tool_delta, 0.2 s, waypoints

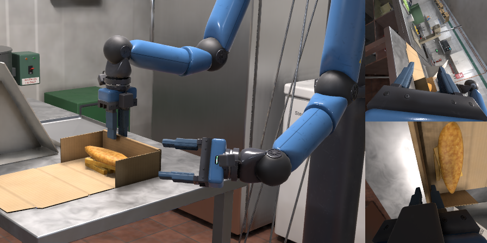R -158 436 1569, 0 100 0, -72 0 -69, 26. L -19 395 1226, -99 0 13, 7 -83 55, 60. Base. Camera 512, 1 25 97, 100 -4 0

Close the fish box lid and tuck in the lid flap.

R500500520500500500500 L497494500500500496500 B500500500
